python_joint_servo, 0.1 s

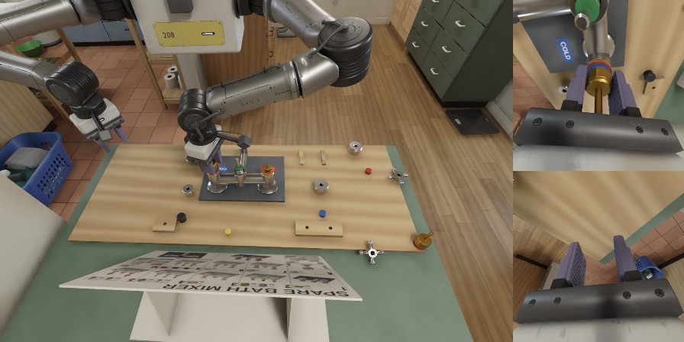R joints 93 46 -102 124 -94 81 -151, 416 -177 1019, 0 0 -100, 76 -65 0, 40. L joints 89 30 -104 111 84 -77 153, 456 89 972, 0 0 -100, 95 -31 0, 31. Torso joints 380. Base. Camera 889 252 1485, -62 -6 -78, -4 100 -5
right.servo_j([1.622, 0.811, -1.779, 2.171, -1.636, 1.409, -2.642])
right.gripper.move(0.040)
left.servo_j([1.550, 0.526, -1.816, 1.930, 1.465, -1.340, 2.672])
left.gripper.move(0.031)
torso.move(0.380)
base.move(0.000, 0.000, 0.000)

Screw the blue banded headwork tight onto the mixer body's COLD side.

right.servo_j([1.619, 0.811, -1.781, 2.169, -1.639, 1.407, -2.644])
left.servo_j([1.559, 0.519, -1.835, 1.925, 1.467, -1.324, 2.273])
left.gripper.move(0.028)
torso.move(0.382)
